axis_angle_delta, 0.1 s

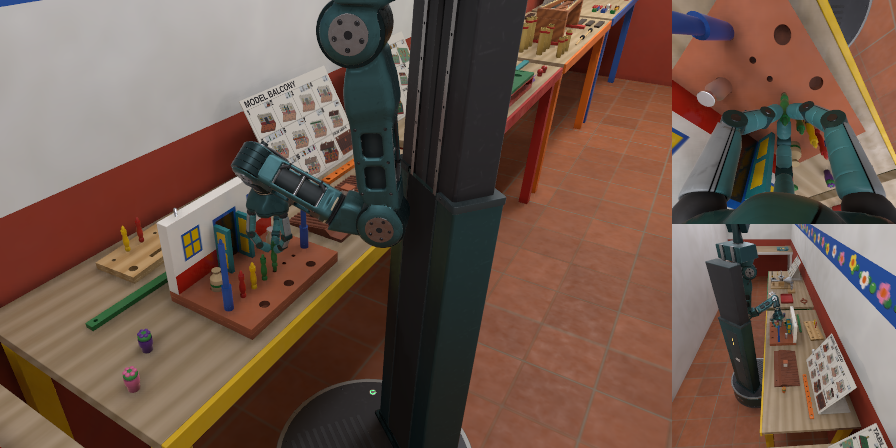R 196 -166 99, -1 0 -100, 54 84 0, 7, tips 0 -11 152, 11 6 152, -11 6 152. Base. Camera 424 821 774, -30 -79 -53, -94 35 0

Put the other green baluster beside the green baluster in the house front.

position: 0.0 0.0 -0.2; gripper: 0.0; thumb: 0.0 1.0 -0.5; index: -1.2 -0.6 -0.6; middle: 1.4 -0.8 -0.9
base: 0.0 0.0 0.0
